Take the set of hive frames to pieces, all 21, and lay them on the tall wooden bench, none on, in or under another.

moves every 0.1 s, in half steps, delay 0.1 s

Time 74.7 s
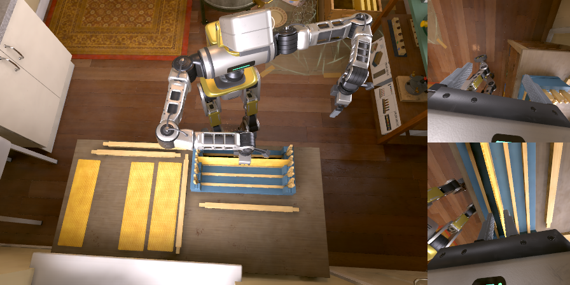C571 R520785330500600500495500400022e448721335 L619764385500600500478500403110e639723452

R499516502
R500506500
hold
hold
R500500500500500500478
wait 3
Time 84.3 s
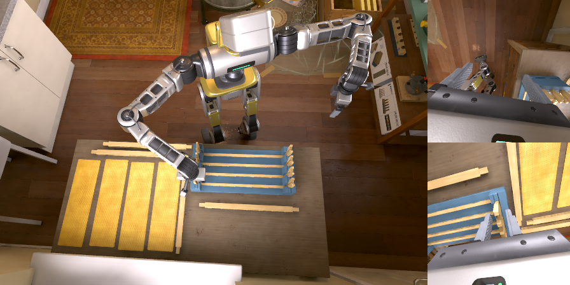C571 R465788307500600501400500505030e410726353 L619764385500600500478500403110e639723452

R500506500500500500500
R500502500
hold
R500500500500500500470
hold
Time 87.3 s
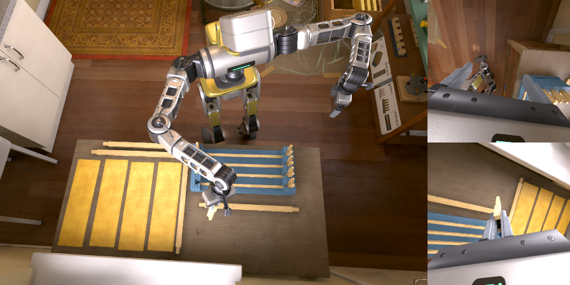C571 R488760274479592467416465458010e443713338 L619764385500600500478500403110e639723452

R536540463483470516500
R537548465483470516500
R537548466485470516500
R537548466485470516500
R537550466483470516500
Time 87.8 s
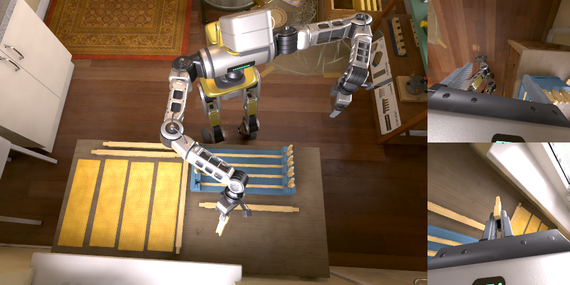C571 R498772264477582447438446443010e452718335 L619764385500600500478500403110e639723452

R535552465483470516500
R537552466485472516500
R539550466485472516500
R540550468483470516500
R538550468483470516500
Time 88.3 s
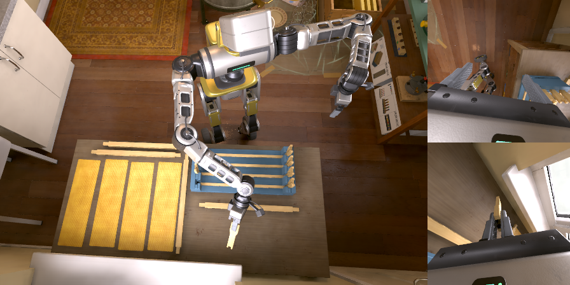C571 R509786254482569430465429439010e462727334 L619764385500600500478500403110e639723452

R536550469485470516500
R538550468485470516500
R536550471485474516500
R531548476487478513500
R519544485491486506500
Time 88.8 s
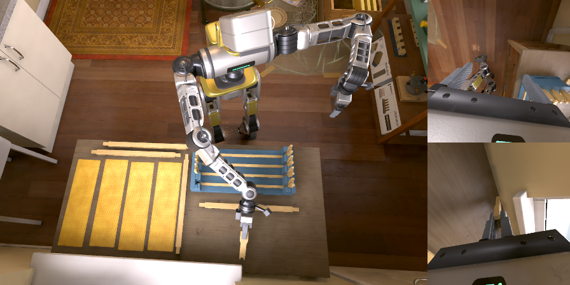C571 R519800246492557418493418444010e474738336 L619764385500600500478500403110e639723452

R505540495496494501500
R500528498500498500500
R500514500500500500540
R500504500500502500540
R498502500500500500540
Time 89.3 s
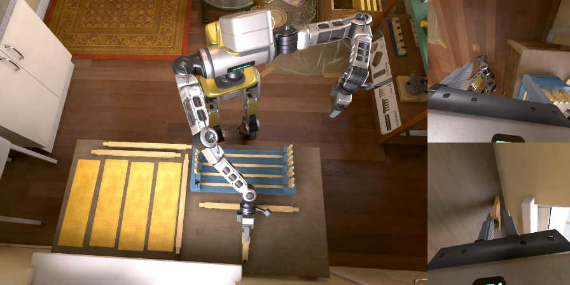C571 R521807244495554416497416446036e480746339 L619764385500600500478500403110e639723452

R498500500500500500540
R500498500500500500540
R502500500500500500515
R500500500
hold
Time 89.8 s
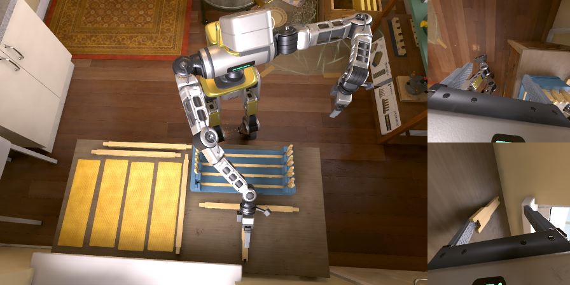C571 R521807244495554416497416446105e480746339 L619764385500600500478500403110e639723452

hold
hold
R499506515
R501512529
R501510537
R503498540
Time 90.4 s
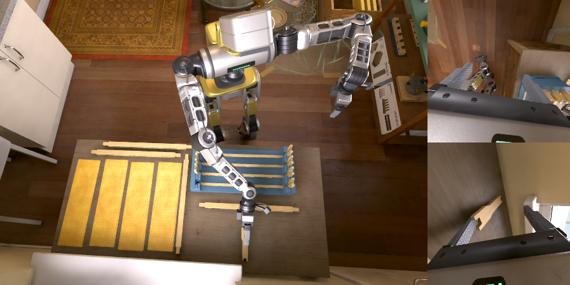C571 R521808248495554416497416446105e477745338 L619764385500600500478500403110e639723452

R502468543e468452485
R496438544503496503500
R480430556509488510500
R465436568512478516500
R454440575513472520500
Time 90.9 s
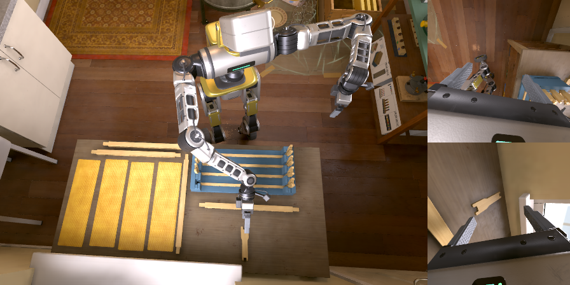C571 R519798261497556417502417444105e465731334 L619764385500600500478500402110e639724452

R452440575515472521460
R452442575515472521460
R451444578515470521460e419432530
R451446578515470521461e418446536
R450444576515472521500e417464540
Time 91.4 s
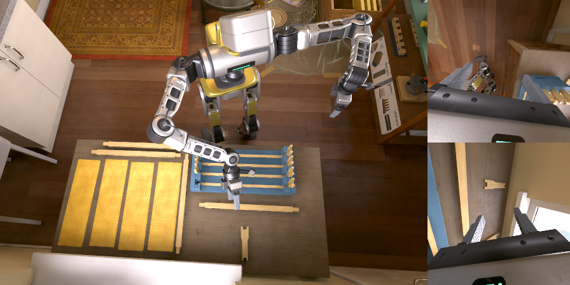C571 R506782282507566426533428439060e440712338 L619764385500600500478500403110e639723452

R452446573516472523500e420470544
R452446573516470523500
R454446573515470521500e426488551
R453446571515470521500e432498551
R454456566515470521500e442496549
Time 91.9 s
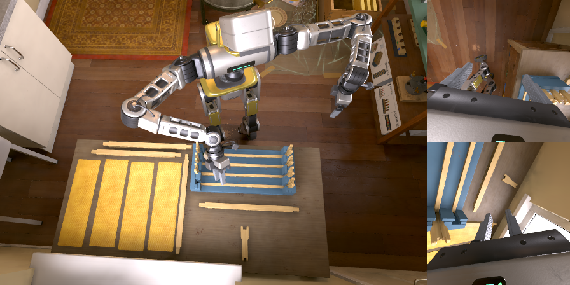C571 R493766302512577438562445444030e419704351 L619764385500600500478500403110e639723452

R457466562515470521500
R457478551515472521500
R456490541515472521500
R458504531515470521500
R460516522515470521500
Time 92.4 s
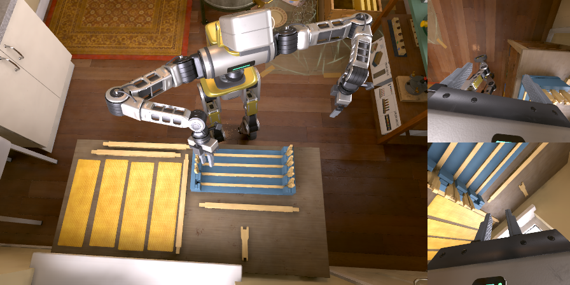C571 R481758318511587452585467458030e405705363 L619764385500600500478500403110e639723452

R463530511515472521500
R467540500515472521500
R468548493515472521500
R469550491513472520500
R473544492510476516500
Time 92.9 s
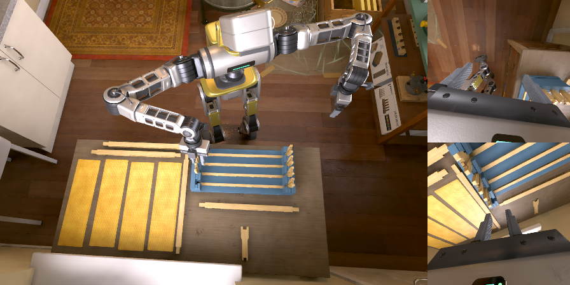C571 R471767320504594467598489481030e402710365 L619764385500600500478500403110e639723452

R478536493510482514500
R486522495506490509500
hold
hold
hold
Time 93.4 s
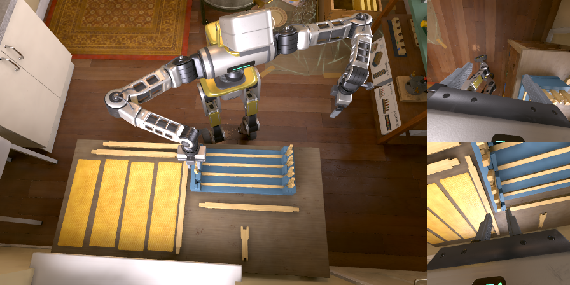C571 R466775319498597474600500495030e402712363 L619764385500600500478500402110e639723452

R500530500e495524497
R498560500e498536492
R496566501
R500554500
R502536501
